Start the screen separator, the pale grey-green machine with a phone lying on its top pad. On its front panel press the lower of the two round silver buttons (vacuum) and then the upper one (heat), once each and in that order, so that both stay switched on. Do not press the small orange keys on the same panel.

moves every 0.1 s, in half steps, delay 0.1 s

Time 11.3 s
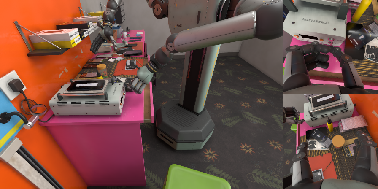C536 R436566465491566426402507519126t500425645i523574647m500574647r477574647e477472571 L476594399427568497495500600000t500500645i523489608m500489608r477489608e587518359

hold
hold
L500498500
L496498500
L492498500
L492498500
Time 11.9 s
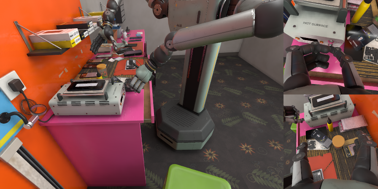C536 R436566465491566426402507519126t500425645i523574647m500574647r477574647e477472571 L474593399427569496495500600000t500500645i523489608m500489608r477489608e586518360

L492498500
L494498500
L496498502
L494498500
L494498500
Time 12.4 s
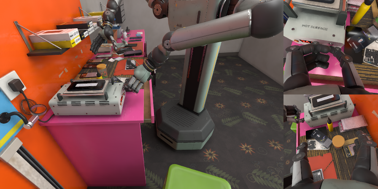C536 R437566465490566426402507519126t500425645i523574647m500574647r477574647e477472571 L473593399427569497495500600000t500499644i523489608m500489608r477489608e584518360

L502498500
hold
Lt500501501
L502498500
Lt500502502
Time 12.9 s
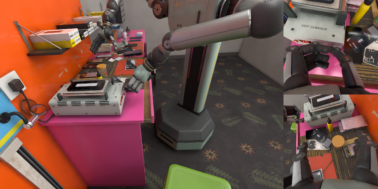C536 R436566465490566426402507519126t500425645i523574647m500574647r477574647e477472571 L473593399427569496495500600000t500499644i523489608m500489608r477489608e584518360

hold
L504498500
L520496499
L538492500
L562484498500500502500t500501500
L582472495500500504500t500500499
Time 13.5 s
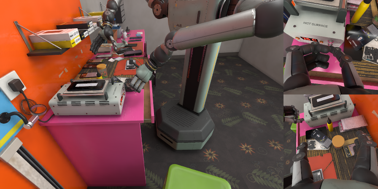C536 R436566465491566426402507519126t500425645i523574647m500574647r477574647e477472571 L478592399427568496495500600000t500501646i523489608m500489608r477489608e591517358

L592458497500500506500
L590448497498500506500
L580446497498500506500
L566452498
L546464499500500502500
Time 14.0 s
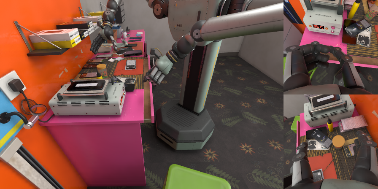C536 R437566465491566426402507519126t500425645i523574647m500574647r477574647e477472571 L501580398423564496495501600000t500500645i523489608m500489608r477489608e616513355

L528476500
L514488499
L504496500500500502500
hold
hold
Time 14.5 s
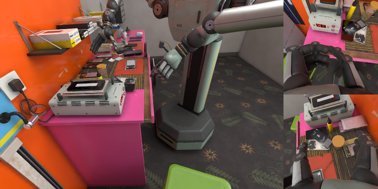C536 R436566465491566426402507519126t500425645i523574647m500574647r477574647e477472571 L506576398422563496495500600000t500500645i523489608m500489608r477489608e621512355

hold
hold
hold
L502498500
hold
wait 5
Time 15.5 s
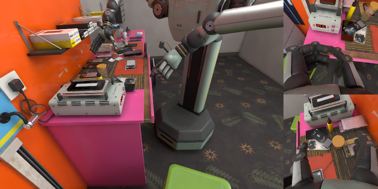C536 R436566465490566426402507519126t500425645i523574647m500574647r477574647e477472571 L506576398422563496495500600000t500500645i523489608m500489608r477489608e621512355

hold
hold
hold
hold
hold
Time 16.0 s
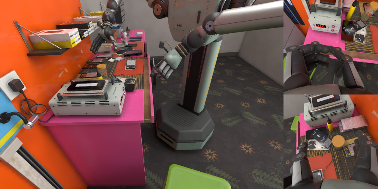C536 R436566465490566426402507519126t500425645i523574647m500574647r477574647e477472571 L506576398422563496495500600000t500500645i523489608m500489608r477489608e621512355

done
